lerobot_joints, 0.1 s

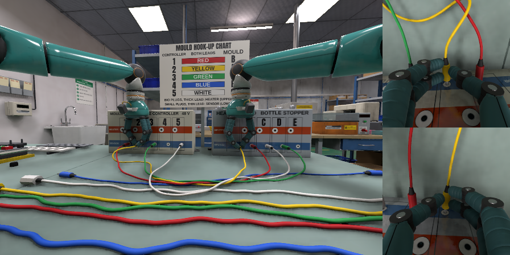R joints 113 49 -67 74 88 -95 -45, 621 -129 52, 5 0 -100, -9 100 -1, 4, tips 0 -11 145, 12 11 146, -12 10 147. L joints 111 61 -70 75 92 -92 -58, 629 229 52, 5 0 -100, 14 99 0, 5, tips 0 12 145, 12 -11 146, -12 -10 146. Torso joints 358. Base. Camera 182 6 127, 100 6 -5, 6 -100 0
{"right_j1.pos": 112.8, "right_j2.pos": 49.0, "right_j3.pos": -67.2, "right_j4.pos": 74.5, "right_j5.pos": 87.9, "right_j6.pos": -94.9, "right_j7.pos": -44.9, "right_grip.pos": 3, "right_thumb_x.pos": 0.0, "right_thumb_y.pos": -10.9, "right_thumb_z.pos": 145.4, "right_index_x.pos": 11.5, "right_index_y.pos": 10.7, "right_index_z.pos": 145.6, "right_middle_x.pos": -11.5, "right_middle_y.pos": 10.3, "right_middle_z.pos": 146.8, "left_j1.pos": 111.5, "left_j2.pos": 60.8, "left_j3.pos": -70.1, "left_j4.pos": 75.4, "left_j5.pos": 91.6, "left_j6.pos": -91.8, "left_j7.pos": -58.2, "left_grip.pos": 4, "left_thumb_x.pos": 0.0, "left_thumb_y.pos": 11.5, "left_thumb_z.pos": 145.1, "left_index_x.pos": 11.5, "left_index_y.pos": -11.3, "left_index_z.pos": 146.1, "left_middle_x.pos": -11.5, "left_middle_y.pos": -10.3, "left_middle_z.pos": 146.3, "t1.pos": 357.7, "forward.pos": 0.0, "left.pos": 0.0, "turn_left.pos": 0.0}

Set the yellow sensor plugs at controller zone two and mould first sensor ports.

{"right_j1.pos": 112.8, "right_j2.pos": 48.8, "right_j3.pos": -67.3, "right_j4.pos": 74.1, "right_j5.pos": 87.8, "right_j6.pos": -94.8, "right_j7.pos": -45.1, "right_grip.pos": 0, "right_thumb_x.pos": 0.0, "right_thumb_y.pos": -6.3, "right_thumb_z.pos": 143.4, "right_index_x.pos": 11.5, "right_index_y.pos": 7.1, "right_index_z.pos": 144.5, "right_middle_x.pos": -11.5, "right_middle_y.pos": 5.7, "right_middle_z.pos": 144.7, "left_j1.pos": 111.5, "left_j2.pos": 60.7, "left_j3.pos": -70.2, "left_j4.pos": 75.0, "left_j5.pos": 91.5, "left_j6.pos": -91.7, "left_j7.pos": -58.4, "left_grip.pos": 0, "left_thumb_x.pos": 0.0, "left_thumb_y.pos": 5.2, "left_thumb_z.pos": 142.4, "left_index_x.pos": 11.5, "left_index_y.pos": -5.3, "left_index_z.pos": 144.1, "left_middle_x.pos": -11.5, "left_middle_y.pos": -5.3, "left_middle_z.pos": 145.3, "t1.pos": 357.7, "forward.pos": 0.0, "left.pos": 0.0, "turn_left.pos": 0.0}
